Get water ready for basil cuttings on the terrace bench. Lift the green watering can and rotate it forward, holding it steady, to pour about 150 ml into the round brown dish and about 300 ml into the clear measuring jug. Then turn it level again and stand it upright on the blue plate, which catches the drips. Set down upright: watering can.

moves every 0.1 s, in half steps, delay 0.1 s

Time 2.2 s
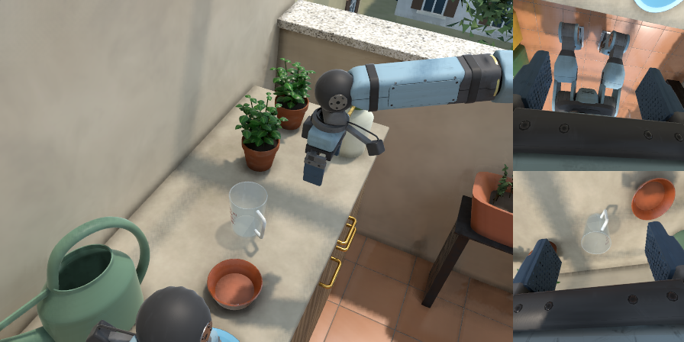C543 R541660427500600500454500411094e639599419 L482657311500600500546500589094e452648223

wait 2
R500502503504498501500
R502502504509496503500
R502502504510496504500
R502504507513494507500
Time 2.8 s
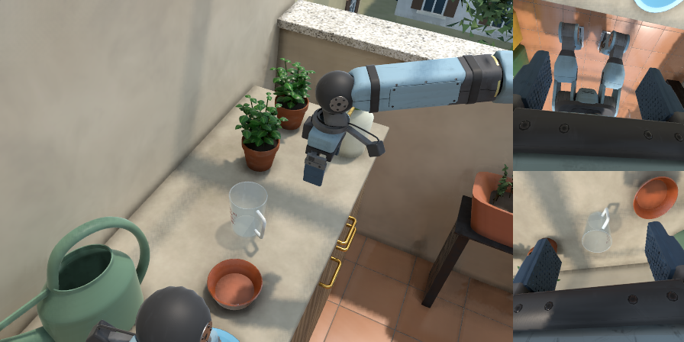C543 R541660428499600504456503410094e640599419 L482657311500600500545500589094e452648223

R503506511516492507500
R505506513521492506500
R503506514526490508500
R503508514529488510500
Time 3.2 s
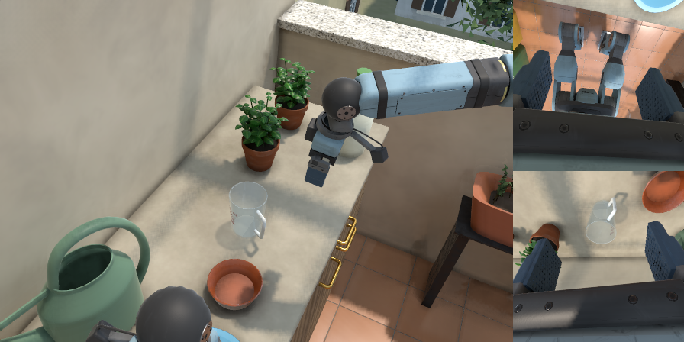C543 R541662430493598518461514409094e644600419 L482657311500600500545500589094e452648223

R503506517530486512500
R505508518530486512500
R505508518533486512500
R503506517533486512500
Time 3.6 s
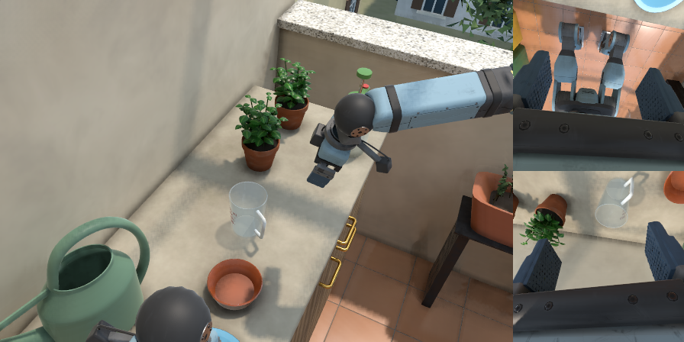C543 R542663434482590539469532411094e650603419 L482657311500600500545500589094e452648223

R505506515533486512500
R505506515533486512500
R505506515530488512500
R503506517530488512500
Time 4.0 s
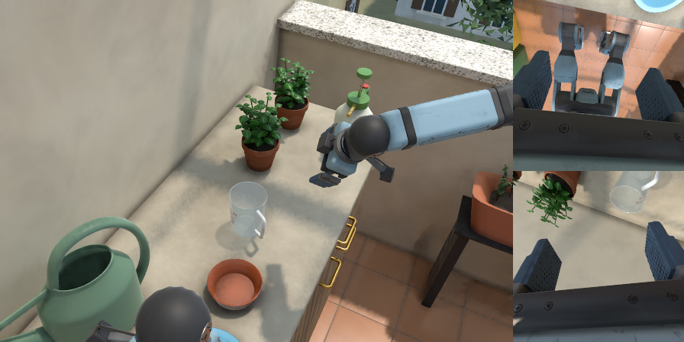C543 R543665438469576557474551418094e656609419 L482657311500600500545500589094e452648223

R503506517533486512500
R505506515533486512500
R505504515533486512500
R503504514533486512500
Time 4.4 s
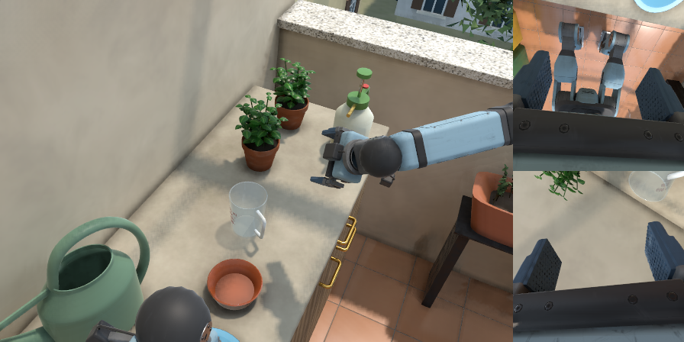C543 R544666441456557569477567430094e662619421 L482657311500600500545500589094e452648223

R503504511531486510500
R502504510530488512500
R499504510530488512500
R492504503529488510500
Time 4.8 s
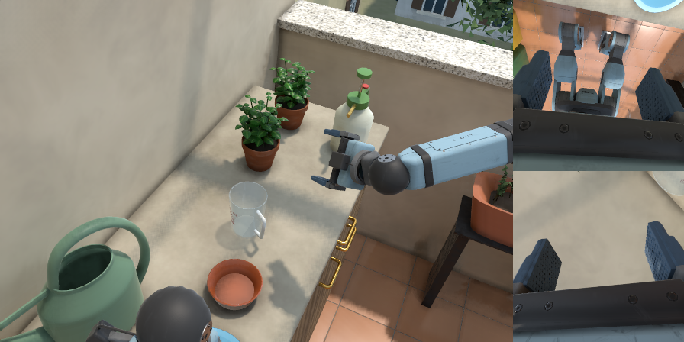C543 R544667444444535575477580445094e666625420 L482657311500600500545500589094e452648223

R480506495526488508500
R468506487523490508500
R457506479517492508500
R454506476513494507500
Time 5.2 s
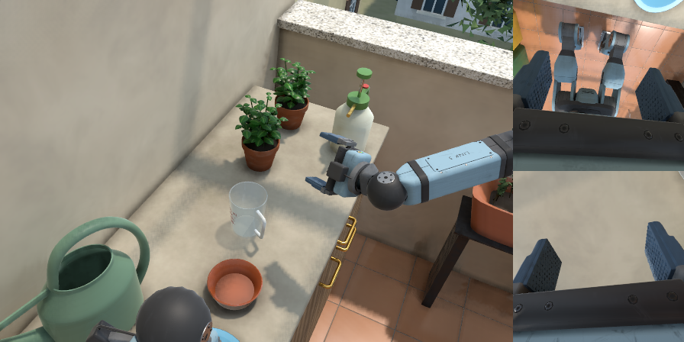C543 R539668442436517575475588459094e664644425 L482657311500600500545500589094e452648223

R455506478510498504500e465686506
R452504475509498503500
R436502463506498503500
R420506451504498501500
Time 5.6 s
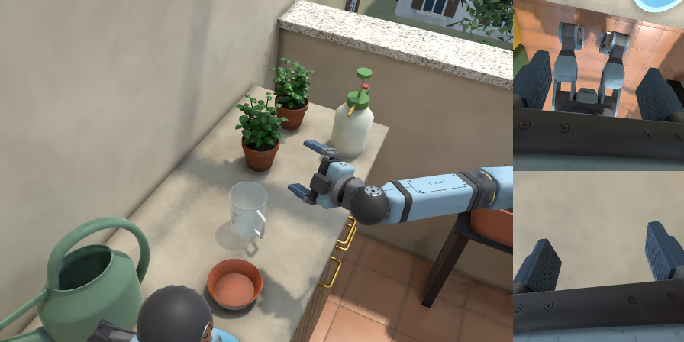C543 R529669436434510575474590465094e653680425 L482657311500600500545500589094e452648223

R409506445504498501500
R406506445504498501500e373606475
R409506442503496503500e380584470
R407506441503498503500e383562470
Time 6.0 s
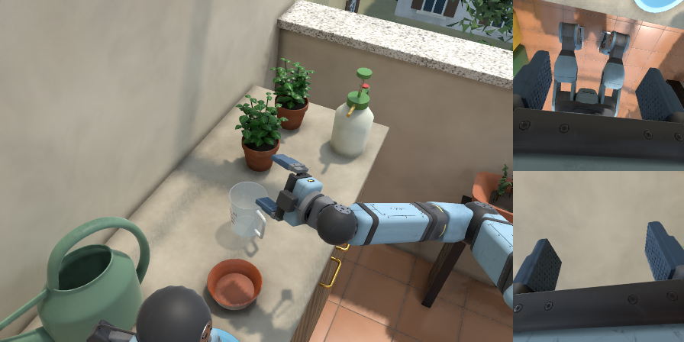C543 R509670424433507574474591467094e625704419 L482657311500600500545500589094e452648223

R407506444504498501500
R407506444
R410506444501498501500
R410506444503498503500
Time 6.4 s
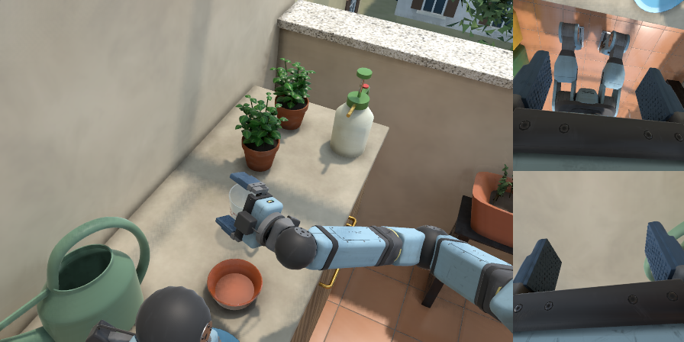C543 R488671412432505573473591469094e600713411 L482657311500600500545500589094e452648223

R409506445504498501500
R409506445504498501500e409504459
R413506447e418500462
R420506451501498501500
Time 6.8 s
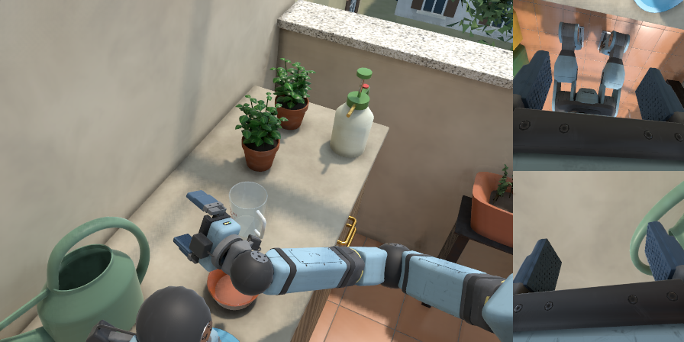C543 R468673399432502573472592471094e580714402 L482657311500600500545500589094e452648223

R429506456501498501500
R441506464503498500500
R451504471
R461502477501498501500
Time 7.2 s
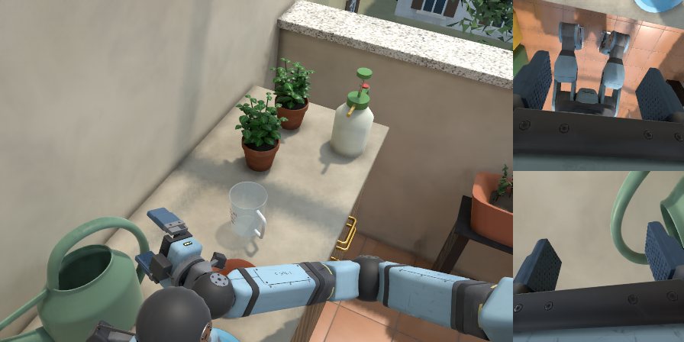C543 R453674390431501572472592473094e567714394 L482657311500600500545500589094e452648223

R472502483
R481504488
R488502495
hold
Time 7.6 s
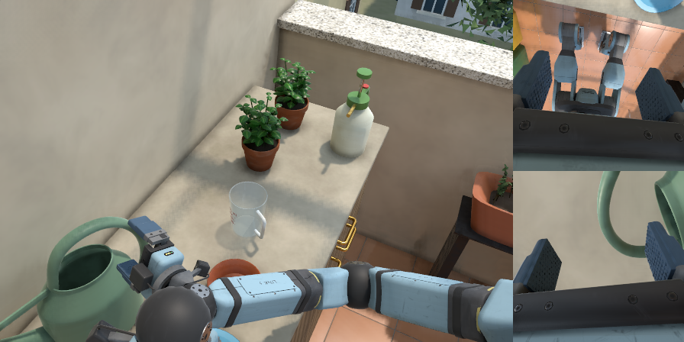C543 R447674386430500572472592473094e563713391 L482657311500600500545500589094e452648223

hold
R493500504500500500489
R485500510500500500478
R471500519e486484503
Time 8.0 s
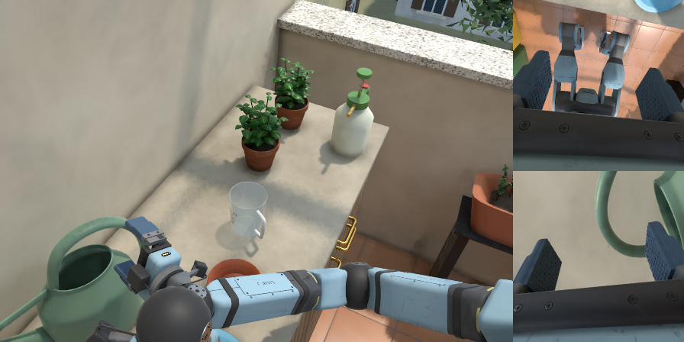C543 R446674387430500572472592473089e563713391 L482657311500600500545500589094e452648223

R461498527500500500484
R455498534
R453500536500500500490
R459500535
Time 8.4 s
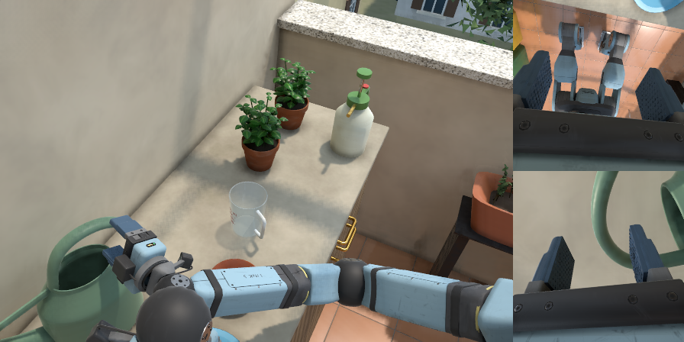C543 R437674394431500572472592473053e557708390 L482657311500600500545500589094e452648223

R463500534
R470500529
R478500523
R485500516
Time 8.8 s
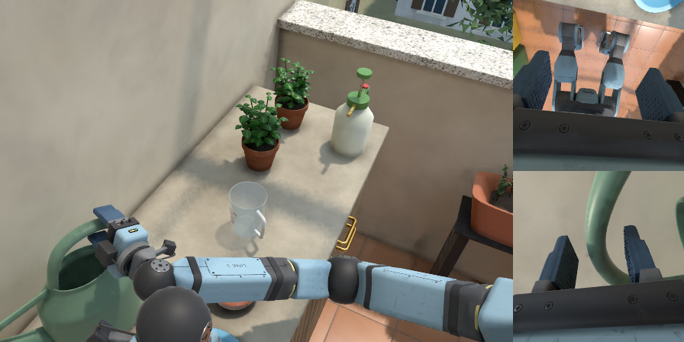C543 R429674400431500572472592473052e554705389 L482657311500600500545500589094e452648223

R490500510
R496500504
R499500501
R500500500500500500460
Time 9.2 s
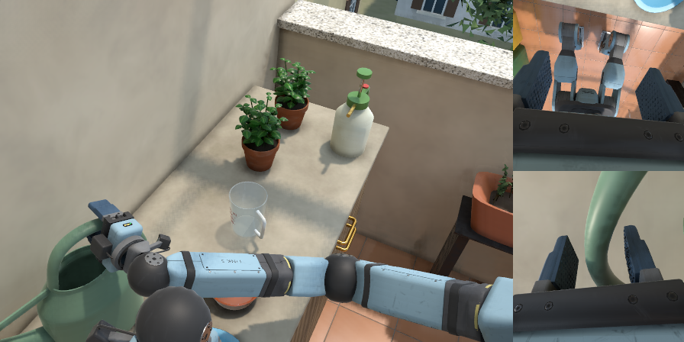C543 R427674402430500572472592473052e553704389 L482657311500600500545500589094e452648223

R500500500500500500460
R500500500500500500460
R500500500500500500466
hold
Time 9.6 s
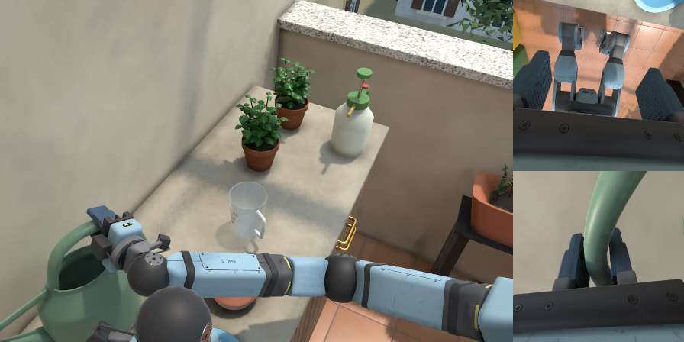C543 R427674402430500572472592473020e553704389 L482657311500600500545500589094e452648223

hold
hold
hold
hold
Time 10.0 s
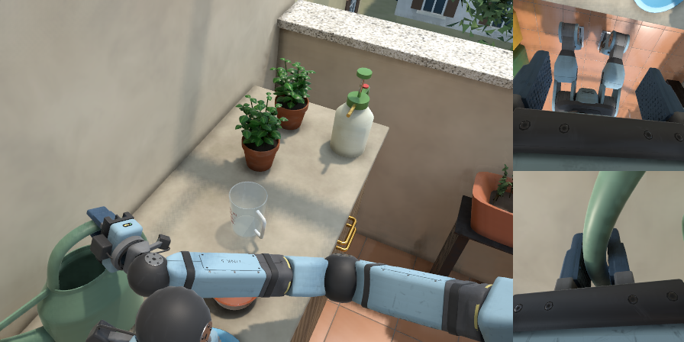C543 R427674402430500572472592473020e553704389 L482657311500600500545500589094e452648223

hold
R500496500
hold
hold
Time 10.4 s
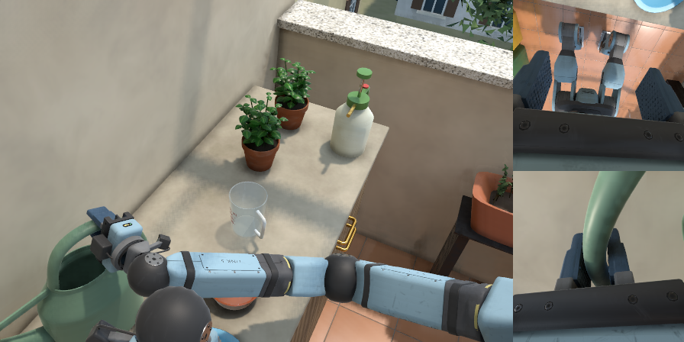C543 R427674402430500572472592473020e553704389 L482657311500600500545500589094e452648223

R501492499
R501488499
R506480500
R511474502
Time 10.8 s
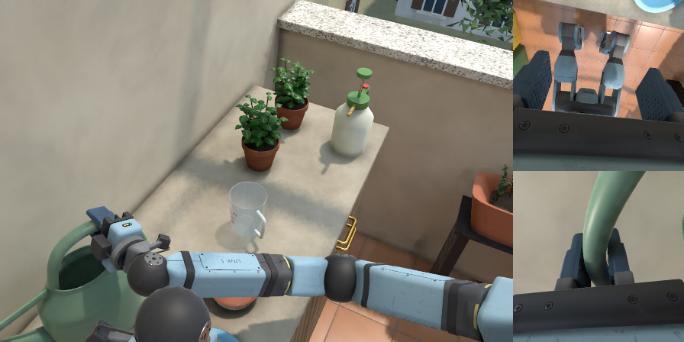C543 R427674402430500572473593474020e553704390 L481657311500600500545500589094e452648223

R520464505e508490515
R529456507495502506500e512490519
R537450510
R544450514
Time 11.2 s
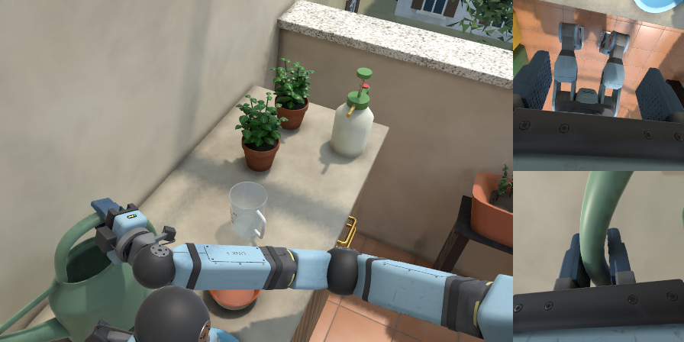C543 R432667404431500572473593474022e556702394 L481657311500600500545500589094e452648223

R555448521496502504500
R565446525
R572444529499504504500
R578442531
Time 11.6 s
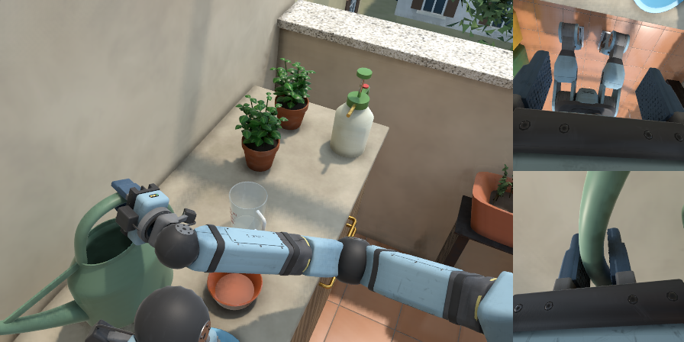C543 R444657409431500573473593474022e564701402 L481657311500600500545500589094e452648223

R579444533497504503500
R582446532497504503500e548488539
R582446532499506501500e550484541
R580446534500504500500e551482539
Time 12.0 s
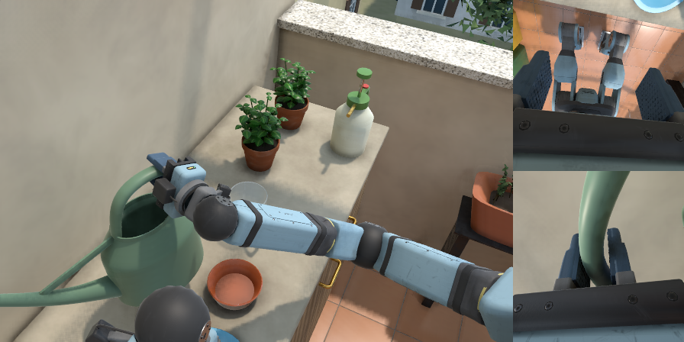C543 R462646416433500574473593475022e575698411 L481657311500600500545500589094e452648223

R580448534500504500500e554482536
R583452534501506499500
R585454535504506498500
R585458535504504496500
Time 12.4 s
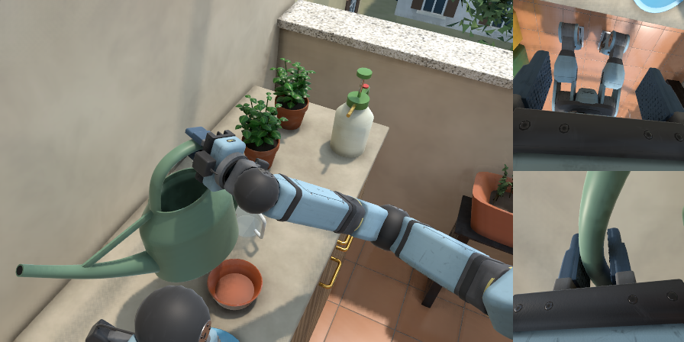C543 R480636424435500576476595479022e588693419 L482657311500600500545500589094e452648223

R586460537504504496500
R589462536504504496500
R589468536505506494500
R589472536507506493500
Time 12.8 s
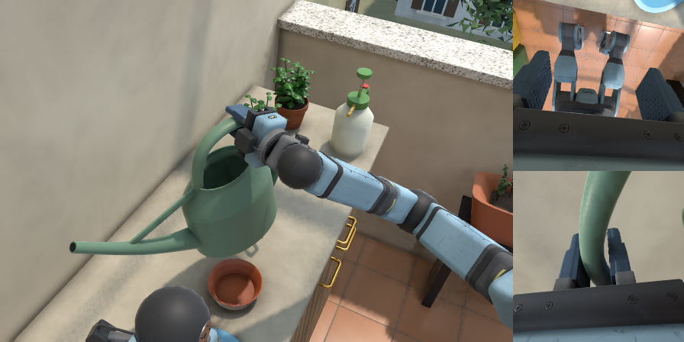C543 R498629432437500577481597484022e605688426 L482657311500600500545500589094e452648223

R589474536507504493500e603460525
R591478538507504493500
R591484538507504493500
R588492535505504491500
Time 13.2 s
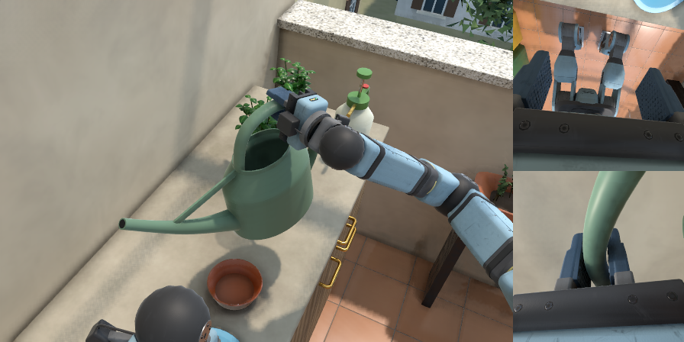C543 R518625441439500579488599491020e630678430 L482657311500600500545500589094e452648223

R586502534505506491500
R582510532507506493500
R567518527507504493500
R553520519504502493500e608338464
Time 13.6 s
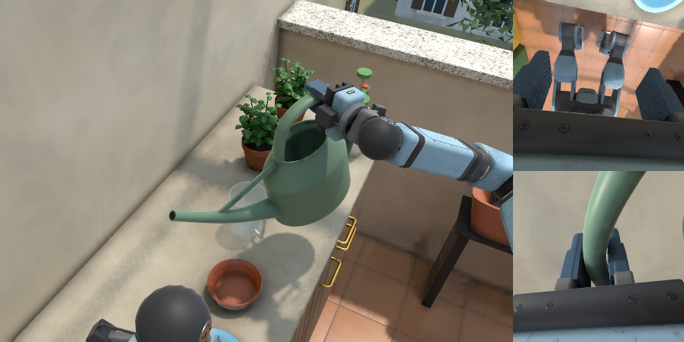C543 R536628449441499581494600496020e660656427 L482657311500600500545500589094e452648223

R549526515504502493500e585338453
R557538521505504491500e566368447
R565552525504504490500e552400447
R560560523503504491500e538426456
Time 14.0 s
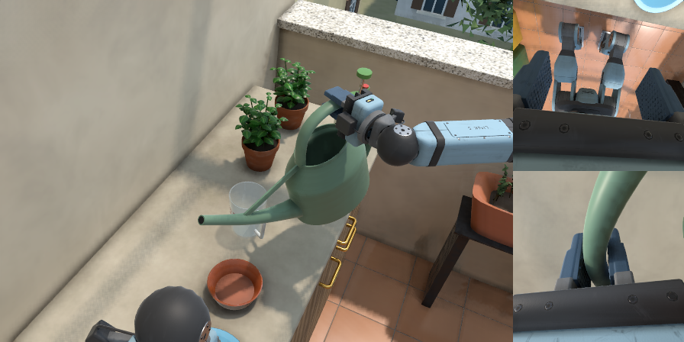C543 R547636453442499581498600500020e675627416 L481657311500600500545500589094e452648223

R550558519504504493500e524456471
R540552516503502494500
R534544513503502494500
R529534510
